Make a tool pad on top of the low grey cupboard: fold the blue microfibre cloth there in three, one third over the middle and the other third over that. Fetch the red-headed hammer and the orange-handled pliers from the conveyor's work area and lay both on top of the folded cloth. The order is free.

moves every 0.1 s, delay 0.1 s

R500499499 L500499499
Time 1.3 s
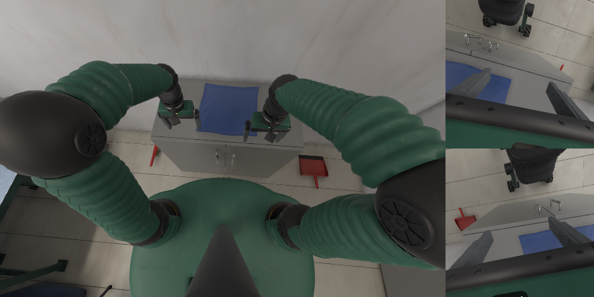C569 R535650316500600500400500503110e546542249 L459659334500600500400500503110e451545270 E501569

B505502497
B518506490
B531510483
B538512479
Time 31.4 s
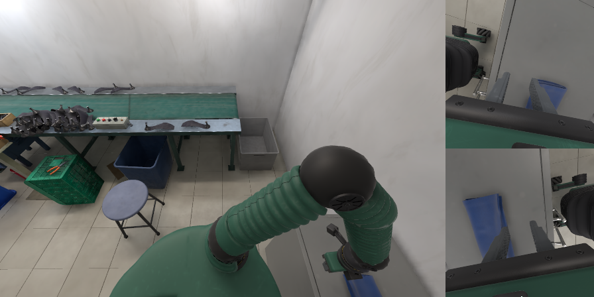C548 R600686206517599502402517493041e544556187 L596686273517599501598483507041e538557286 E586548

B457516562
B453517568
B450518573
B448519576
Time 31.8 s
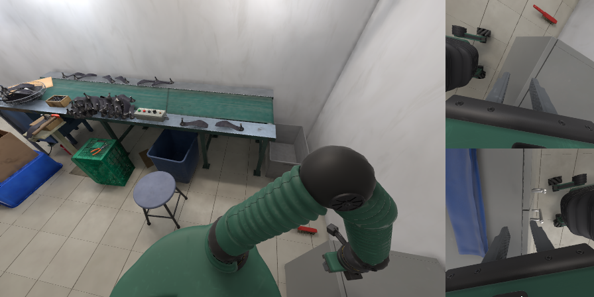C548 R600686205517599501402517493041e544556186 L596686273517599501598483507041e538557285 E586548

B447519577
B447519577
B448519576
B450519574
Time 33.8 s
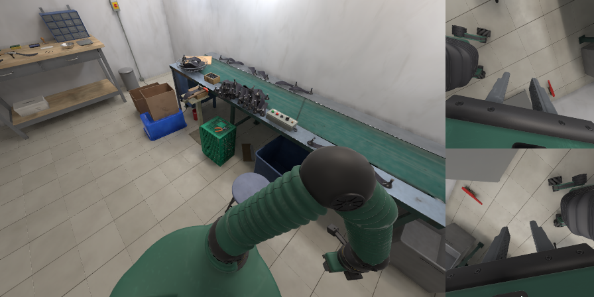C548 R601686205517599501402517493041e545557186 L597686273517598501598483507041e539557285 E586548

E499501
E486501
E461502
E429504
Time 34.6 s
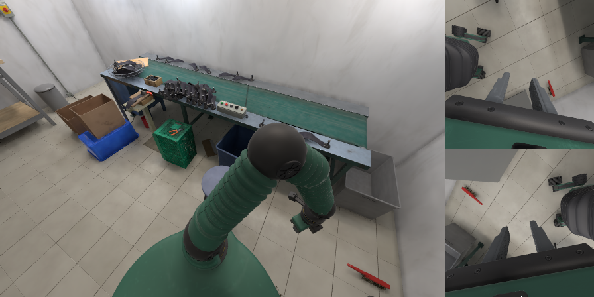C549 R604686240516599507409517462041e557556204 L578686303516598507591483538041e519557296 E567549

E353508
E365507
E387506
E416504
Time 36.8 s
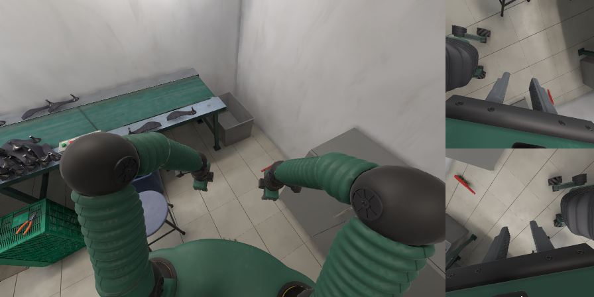C552 R545685327502599517486517403041e554555269 L478685338502599517514483597041e455555285 E508552

B472550513
B471553513
B469556514
B467558515
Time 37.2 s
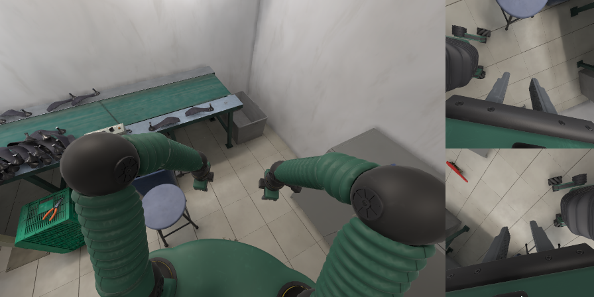C552 R545685327502599517486517403041e552555269 L478685338503599517514483597041e453555284 E508552

B467560515
B467561515
B466562515
B465562516
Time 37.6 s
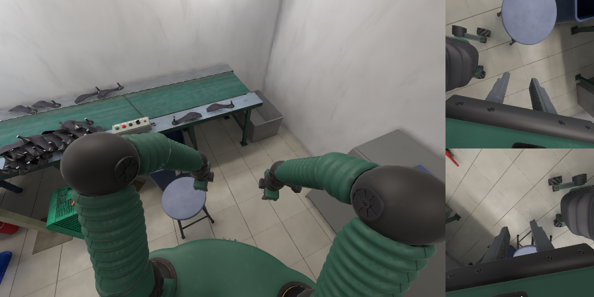C552 R546685327502599517486517403041e556555270 L479685338503598517514483597041e458556286 E508552

B465561516
B466560515
B468559515
B469557514
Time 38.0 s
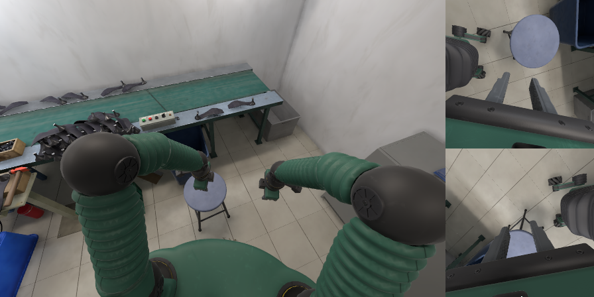C552 R546685328502599517486517403041e557555270 L479685338503598517514483597041e458556286 E508552

B470554514
B471551513
B473548512
B475545511
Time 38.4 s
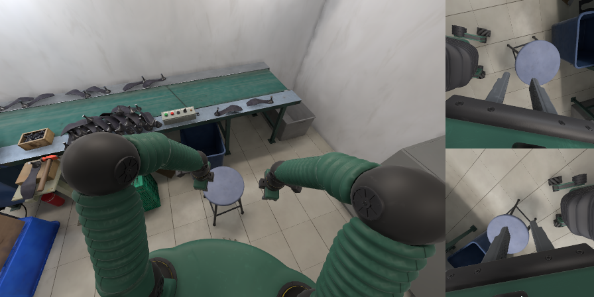C552 R546685327503599517486517403041e554555269 L479685338503599517514483597041e455556284 E508552

B478541510
B480536509
B483531508
B486526507
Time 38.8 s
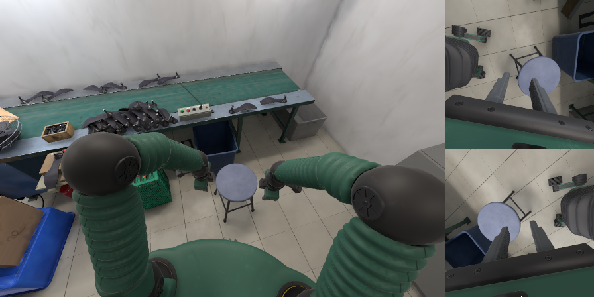C552 R547685328503599517486517403041e556555269 L480685338503598517514483597041e458556285 E508552

B488521506
B491516504
B495510502
B498505501
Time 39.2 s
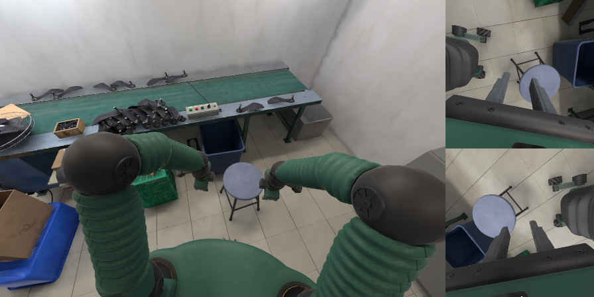C552 R547685328503598517486517403041e555555270 L480685338503598517514483597041e457556285 E508552

B501503501
B504506503
B507512505
B510519507
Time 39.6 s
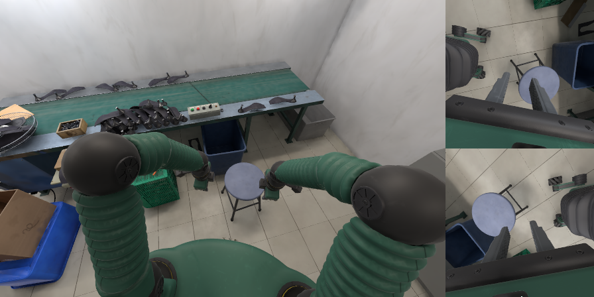C552 R545685328502599517486517403041e552555269 L478685338502598517515483597041e454556284 E508552

B513524509
B516529511
B519534514
B521539516
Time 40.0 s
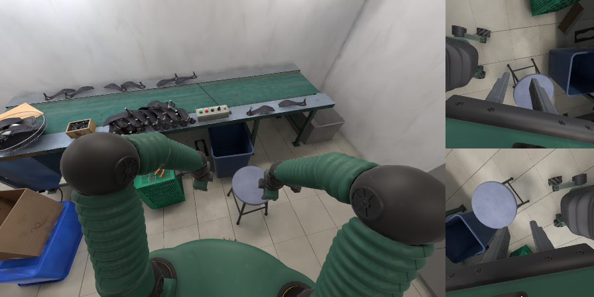C552 R545685328502599517486517403041e553555268 L478685338502598517514483597041e455556284 E508552

B523543517
B526547518
B528551520
B529554521
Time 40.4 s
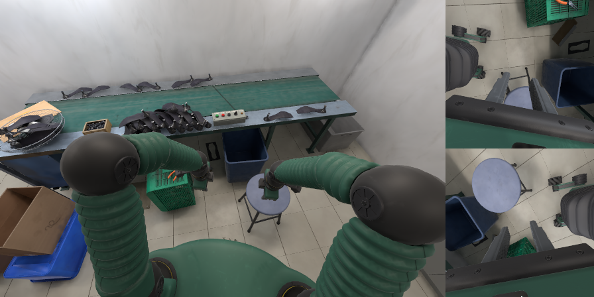C552 R545685328502599517486517403041e554555267 L478685338502598517514483597041e456556283 E508552

B530556522
B531559523
B532561524
B533561525
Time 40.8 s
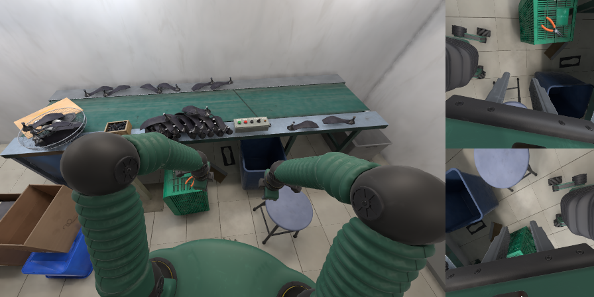C552 R545685328502599517486517403041e552555269 L478685338503598517514483597041e453556284 E508552

B533562525
B533562524
B533562524
B532560524
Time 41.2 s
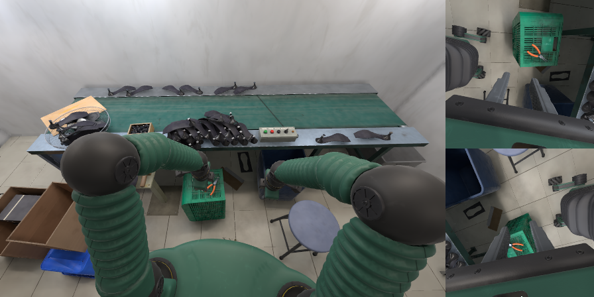C552 R546685327502599517486517403041e556555266 L479685338503599517514483597041e458556282 E508552

B531559523
B531557522
B529554521
B527551520
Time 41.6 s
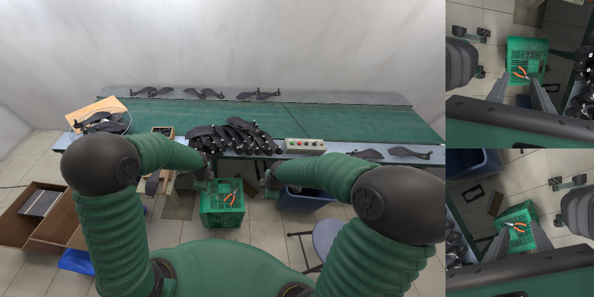C552 R546685327502599517486517403041e556555266 L479685338503599517514483597041e458556282 E508552

B526547519
B524543517
B521539515
B518534514
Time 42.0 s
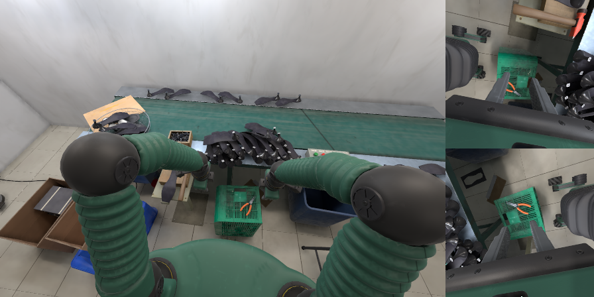C552 R546685327503599517486517402041e556555266 L479685337503599517514483597041e457555282 E508552

B516529512
B513524509
B510519507
B507513506
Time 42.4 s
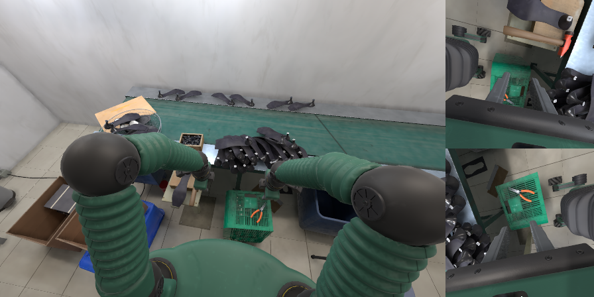C552 R547685327503599517486517403041e555555267 L480685337503599517514483597041e457555283 E508552

B504507503
hold
hold
hold
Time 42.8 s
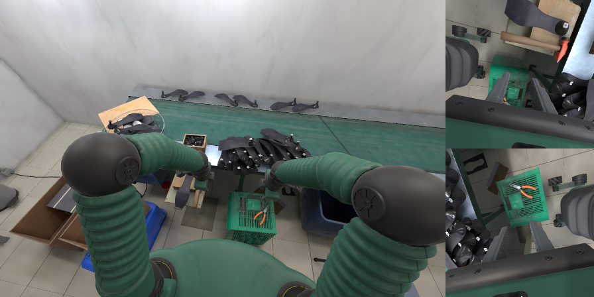C552 R547685327502599517486517403041e554555269 L480685338503599517514483597041e456555284 E508552

hold
hold
R503513501499495500500 L497504505499493499500
R507527503499491499500 L495509511499485499500
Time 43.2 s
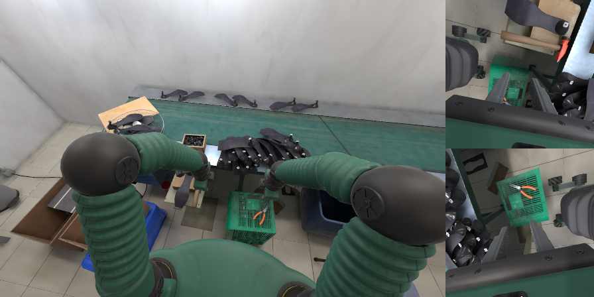C552 R546685328502599517487517402041e553555269 L479685338503599517513483598041e454556284 E508552

R509533505498490499500 L494512515499483499500
R509532505498489499500 L494512514498483499500
R509531503499489499500 L494511513498482499500
R508531503499489500500 L494511512499482499500
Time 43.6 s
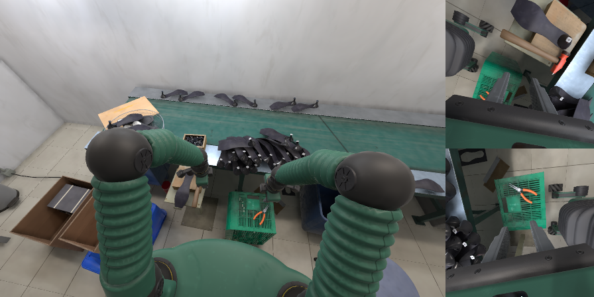C552 R550700329501599514503514401041e556563280 L476691344500599514487486598041e456560290 E508552

R508531503499489500500 L494511512499483499500
R509532504499489499500 L494511513499483499500
R508532504499489499500 L494511514499483498500
R508531504499490499500 L494511513499483498503
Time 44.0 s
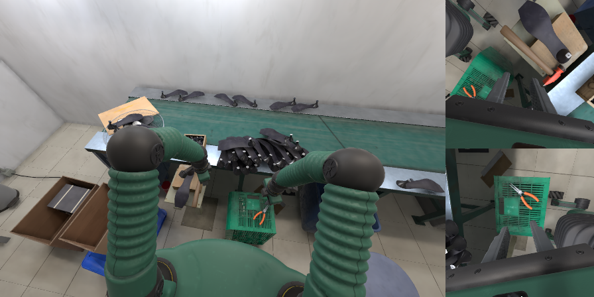C552 R553715332499599511520511403041e560574291 L473696350498599512462489592041e458565297 E508552

R508531503499490499500 L494511513499483499500
R509531504499489499500 L494511513499483499500
R509531504499489499500 L494512513499483499500
R509531504499489499500 L494512512498483499500
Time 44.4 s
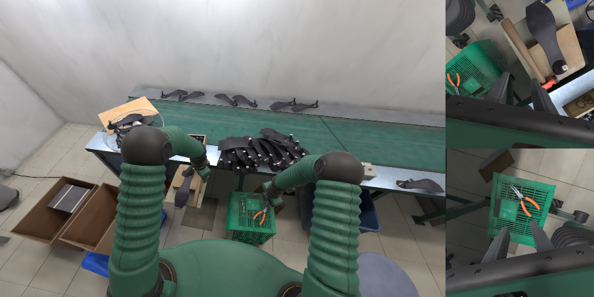C552 R557730333499600508535508407041e564587299 L471702356498600509439492579044e459571303 E508552

R509531504499489499500 L494511512498483499500
R508531504499490499500 L494511513499483498500
R508531503499490499500 L494511513499483498500
R508531503499489499500 L494511513499482499500
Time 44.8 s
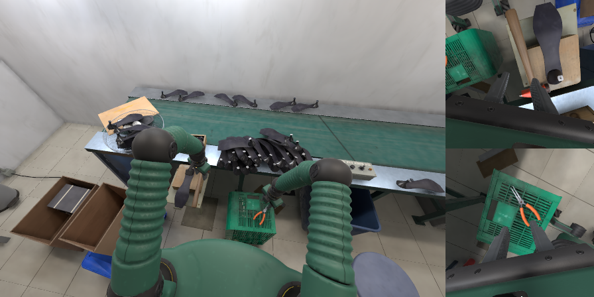C552 R560742335499600506548506413041e568601303 L469707361498600506422495563044e459578309 E508552

R509531504499489499500 L495511513499482499500
R509532504499489499503 L495511514499483499500
R509532504499489499500 L494511513499483499500
R509531504499489499500 L494511513499483498500
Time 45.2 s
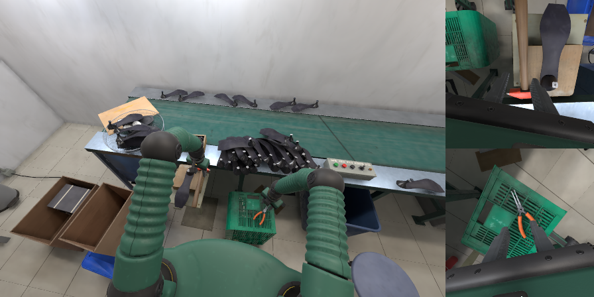C552 R565759337499600502564502423044e573617305 L466713368498600502407498537044e460586314 E508552

R508531504499489499500 L494511513499483498500
R508529503499490499500 L495510512499484499500
R505517502 L497506507500490499500
hold
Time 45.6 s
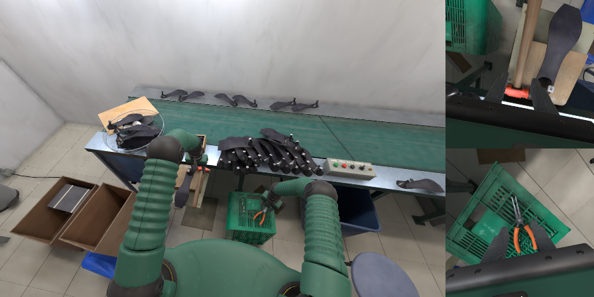C552 R568771338500600500574500433044e577633303 L464718373500600500401500515044e459594318 E508552

R500498500501500500500 L499498499500500500500
hold
hold
hold
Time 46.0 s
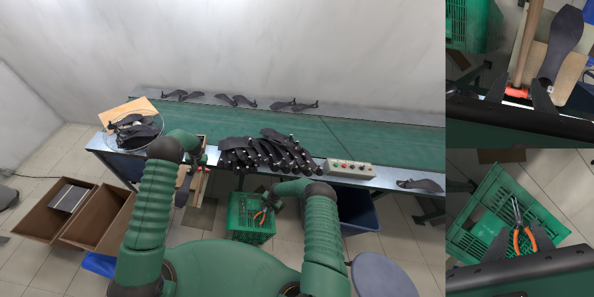C552 R569773339500600500575500434044e577635303 L464719374500600500401500512044e459595318 E508552

hold
R499498500
R499498501 L500499500
hold
R500499500
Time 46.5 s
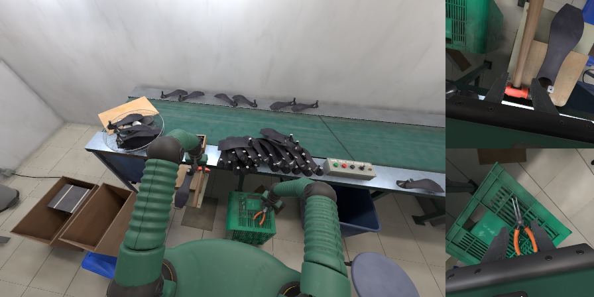C552 R568773339500600500575500434044e577635303 L464719374500600500401500513044e459596318 E508552

hold
hold
R500509498 L500512503
R500520498500499500497 L502525506
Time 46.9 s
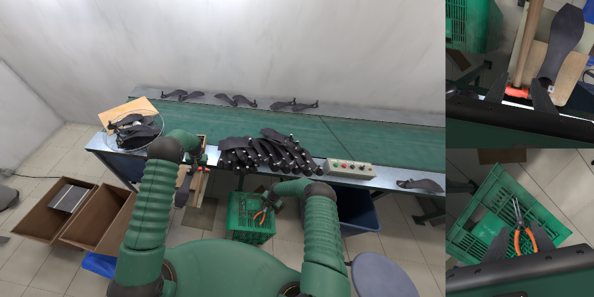C552 R568773339500600500575500434044e577635303 L464719374500600500401500513044e459596318 E508552

R500524498 L502529507
R500521499 L502526506
R499517499 L501520503
R499514499 L501515501
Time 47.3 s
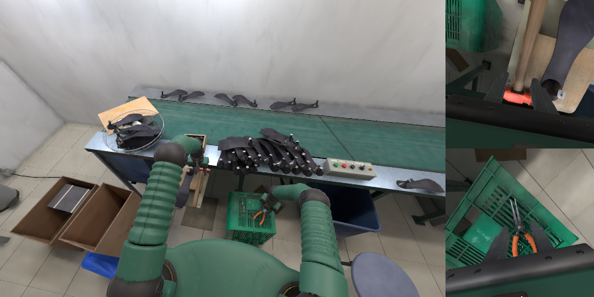C552 R568783339500600499576500435041e576646300 L465731377500600499401500513044e459607321 E508552

R500513499 L500513500
R500512499 L500512499
R500506499 L500507499
R500501499
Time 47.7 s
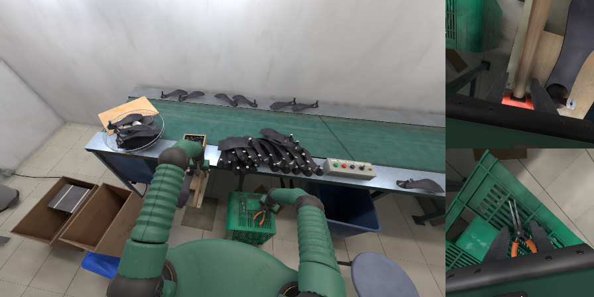C552 R568789339500600499576500435041e574654299 L465738378500600499401500513044e460614323 E508552

hold
hold
R500499500500500500495 L500499500500500500492
R500498500500500500484 L500497501500500500481
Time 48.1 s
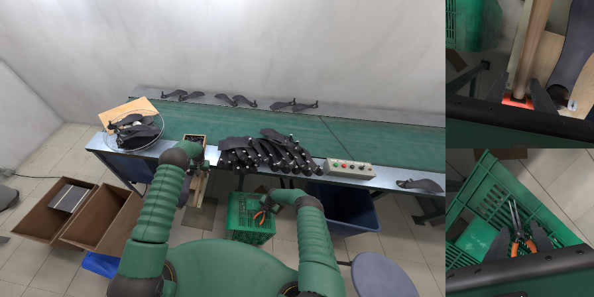C552 R569789339500600500576500435041e574654299 L465738378500600500401500513044e460614323 E508552

R500497499
hold
hold
L500498500
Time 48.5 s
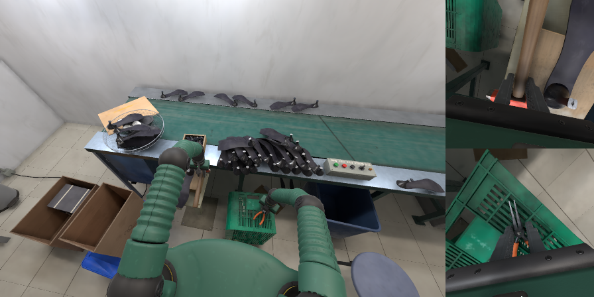C552 R569789339500600500576500435025e575653299 L465738378500600500401500513025e460614323 E508552

L500498503
L501498506
L501499507
L500499506
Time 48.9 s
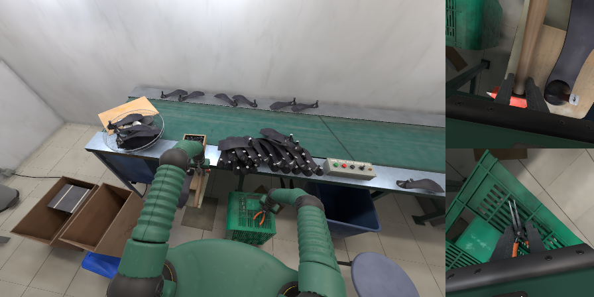C552 R569789339500600500576500435025e575653299 L465737380500600500401500513025e460615323 E508552

hold
hold
R499498499500500500475 L500498500500500500475
hold
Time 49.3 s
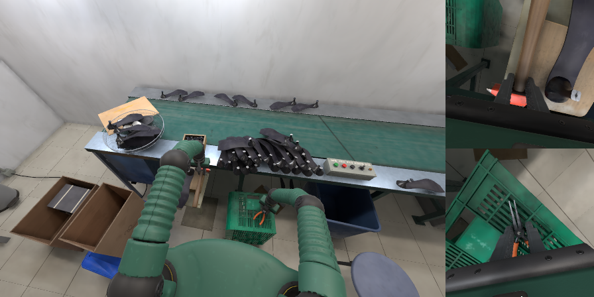C552 R569789339500600500576500435025e575653299 L465737382500600500401500513025e460617323 E508552

R500499500
L500499499
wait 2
R500498499 L500498499
R500495499 L500495499
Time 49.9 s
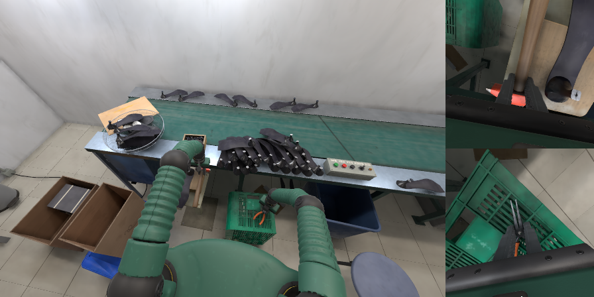C552 R569789339500600500576500435018e575653299 L465737382500600499401500513022e460617323 E508552

R500491499 L500491499
R500485499 L500484499
R499479499 L500477499
R499472499 L500471499
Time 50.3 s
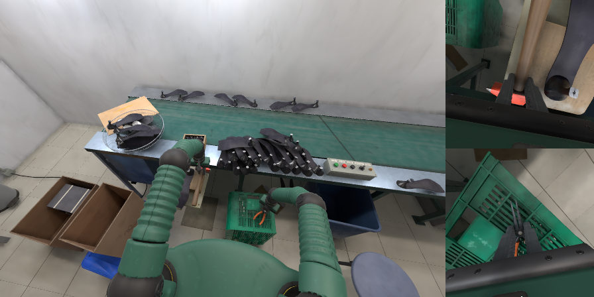C552 R569786338500600500576500435018e575649300 L465735381500600499401500513022e460614322 E508552

R499469498 L500467499
R500470498 L499468499
R500475498 L499473499
R500485499 L500484499
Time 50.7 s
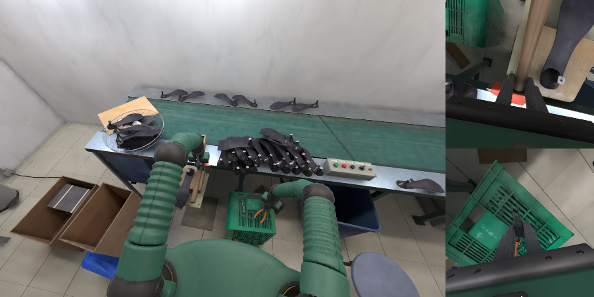C552 R568776338500600500576500435018e577636303 L466724382500600500401500513022e460605321 E508552

L500493499
hold
L500497499
R499496499 L500496498
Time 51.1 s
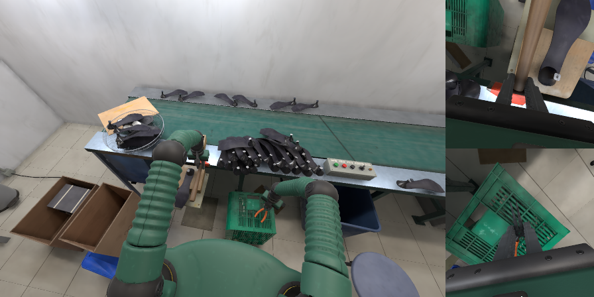C552 R569771338500600500576500435018e577633303 L465720382500600499401500513022e459602320 E508552

R499491499 L500492498501500500500
R500486499 L500488499
R500479499 L500484499500498500500
R500473499500501500500 L500482497500496500500
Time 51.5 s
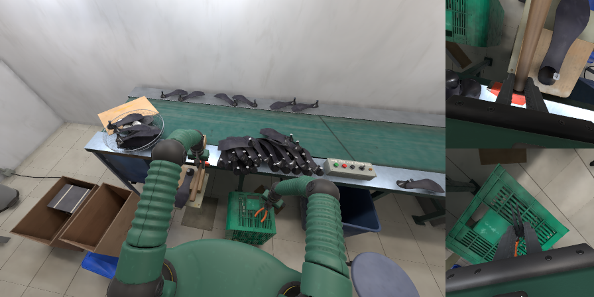C552 R568768339500600500576500435018e577630303 L466718381500600500401500513022e460601319 E508552

R500466499500505500500 L501481496501491500500
R499460498499509500500 L502481495500486500500
R499455498499512500500 L503480493500483500500
R500452499499514501500 L503479493500482500500
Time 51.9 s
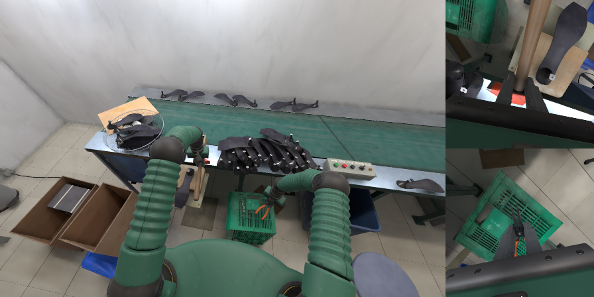C552 R568754339500600500571500429018e578616303 L466711380500600500400500499022e461595317 E508552

R500451499499514501500 L504479493500482500500
R500451498499514500500 L503479493500481500500
R499451498499515500500 L504480492500481500500
R499451499500515500500 L504480491500482500500
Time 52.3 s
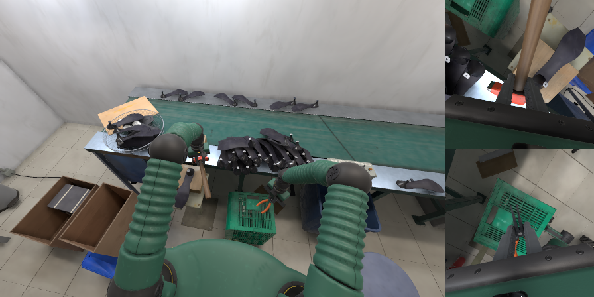C552 R568734339500600500555500416018e578598298 L468703378500600500404500471022e463589314 E508552

R499452500500514500500 L506481490500482500500
R497453502499514501500 L505482489500481500500
R493455507499515501500 L507483487500481500500
R489458513499514500500 L507484486501482500500
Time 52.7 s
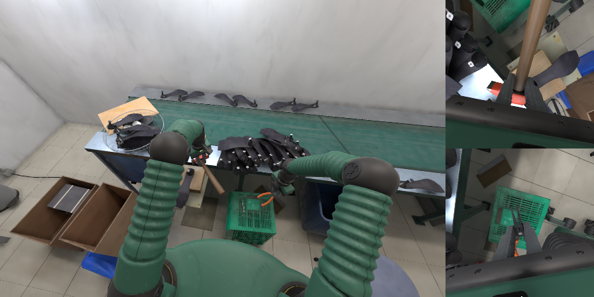C552 R568714339500600500536500407018e577583291 L470696374500600500417500445022e467583310 E508552

R485460519500513500500 L508484486500482500500
R482462522500514500500 L507484486500482500500
R480463524500514500500 L507485485500481500500
R480464524500513500500 L508485484500481500500
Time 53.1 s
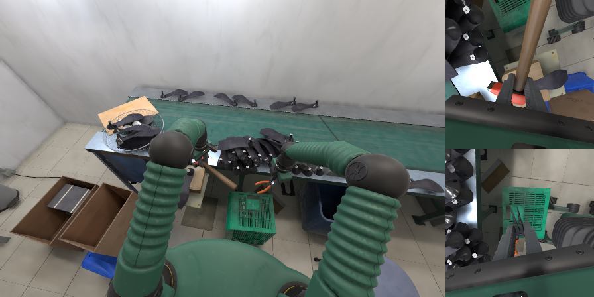C552 R562697347500600500515500401018e571576289 L473690369500600500435500424022e470576304 E508552

R481466523500512501500 L508485485500483500500
R483469520500512501500 L507486487500485500500
R485473517501510500500 L505488489500487500500
R487477514501508500500 L504490491500488500500
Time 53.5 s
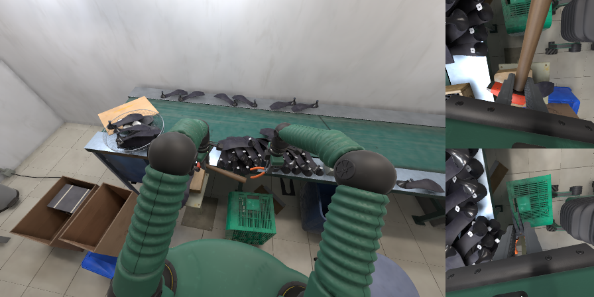C552 R554683357500600499496499400018e565575290 L477685363500600500458500409022e473571298 E508552

R491483511500506500500 L504492492499491500500
R494488507500504500500 L503493494500494500500
R497493503
L500496498
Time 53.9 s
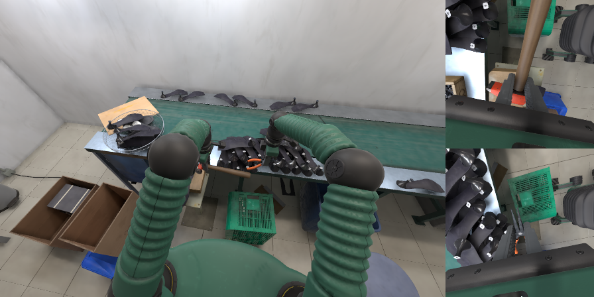C552 R550676363500600499486499401018e562576292 L478683360501600500471500404022e475569295 E508552

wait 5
R500498498
hold
R500498498
hold
hold
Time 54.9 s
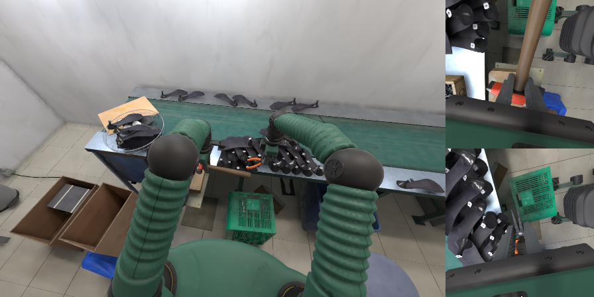C552 R550675363500600500486500401018e562576291 L478683360501600500472500404022e475569295 E508552

B500498499
B499494494
L501497498500500501500 B497488487
B495481480
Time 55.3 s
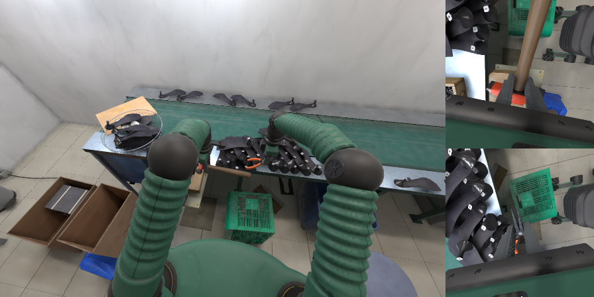C552 R550675363501600500486500401018e563576291 L479683360501600500472500404022e476569295 E508552

L504495497 B493474474
B491467468
B490462462
B488458456
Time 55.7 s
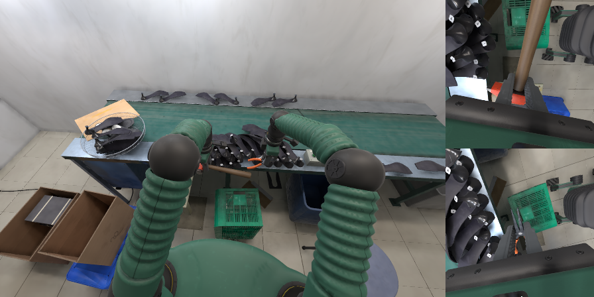C552 R551675362500600500486500401018e561576292 L480683359500600500472500404022e474569295 E508552

B486453451
B485448447
B483444443
B482441439
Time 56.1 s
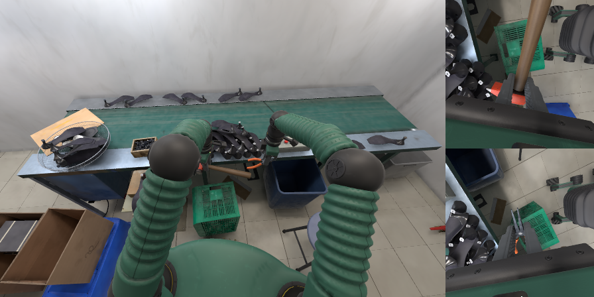C552 R551675362500600500486500401018e559576293 L479683359500600500472500404022e472569295 E508552

B481438436
B481436433
B480434432
B479433431
